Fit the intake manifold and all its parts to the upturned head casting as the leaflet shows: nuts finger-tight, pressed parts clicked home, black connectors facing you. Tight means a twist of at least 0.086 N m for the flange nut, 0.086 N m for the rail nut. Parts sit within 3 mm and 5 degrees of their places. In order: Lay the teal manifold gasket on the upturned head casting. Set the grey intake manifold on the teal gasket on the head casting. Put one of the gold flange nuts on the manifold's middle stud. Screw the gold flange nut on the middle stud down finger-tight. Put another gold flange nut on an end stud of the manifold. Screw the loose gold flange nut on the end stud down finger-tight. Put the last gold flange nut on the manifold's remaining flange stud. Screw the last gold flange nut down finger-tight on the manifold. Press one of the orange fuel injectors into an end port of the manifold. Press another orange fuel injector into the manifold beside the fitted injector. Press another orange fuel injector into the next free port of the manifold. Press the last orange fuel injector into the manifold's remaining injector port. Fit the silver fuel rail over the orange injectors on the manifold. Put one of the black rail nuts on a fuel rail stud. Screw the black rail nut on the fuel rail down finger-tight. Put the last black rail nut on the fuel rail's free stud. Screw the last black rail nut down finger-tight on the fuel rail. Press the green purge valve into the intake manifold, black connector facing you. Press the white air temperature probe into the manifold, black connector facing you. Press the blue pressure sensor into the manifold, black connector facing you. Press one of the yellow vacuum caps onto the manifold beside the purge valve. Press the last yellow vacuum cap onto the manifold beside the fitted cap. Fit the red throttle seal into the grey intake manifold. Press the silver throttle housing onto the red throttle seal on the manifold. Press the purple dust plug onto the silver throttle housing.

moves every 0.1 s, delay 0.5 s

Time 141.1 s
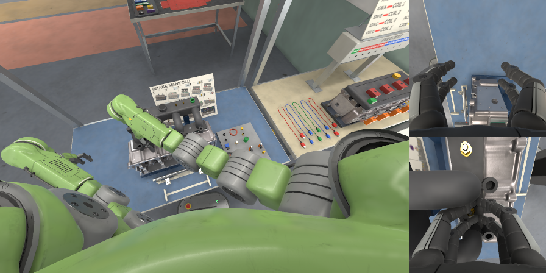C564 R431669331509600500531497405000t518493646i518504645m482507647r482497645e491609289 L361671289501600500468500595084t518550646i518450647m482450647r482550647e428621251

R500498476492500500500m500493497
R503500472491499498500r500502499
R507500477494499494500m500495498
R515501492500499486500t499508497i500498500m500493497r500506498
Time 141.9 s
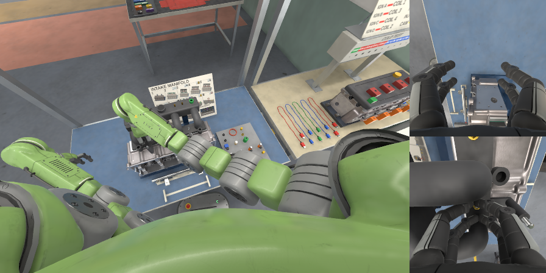C564 R425669328493600495531497405000t519489647i518502644m482507647r482494646e493613287 L360671288500600500468500595084t518550646i518450647m482450647r482550647e426621249

R496500518506500507500m500483492
R489500505499500514500t500507497i500492497m500485494r500503499
R488500490493500515500t500503498i500497499m500492496r500499500
R493499481492499507500r500499500
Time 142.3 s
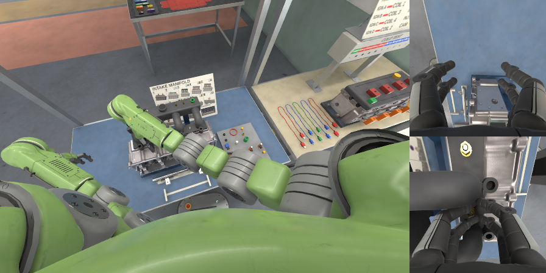C564 R431670331508600500531497405000t519493646i518504645m482507647r482497644e491609289 L361671289501600500468500595084t518550646i518450647m482450647r482550647e428621251

R500499476492499500500i500497499
R503500472490499498500i500500499
R507499477494500494500t500506497i500503501m500495498
R515500492501500486500t499508497i500498499m500493497r500506498
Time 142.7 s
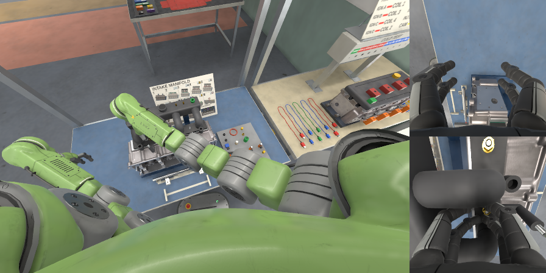C564 R427670336498600506531506405000t519493647i518504646m482509648r482499644e493611290 L361671289501600500468500595084t518550646i518450647m482450647r482550647e427621251

R515499508507499485500t499510496i500491496m500488494r500511495
R509499518508499493500t499511496i500489495m500486494r500513495
R503500522509500500500
R500500525510500502500t500510496i500488495
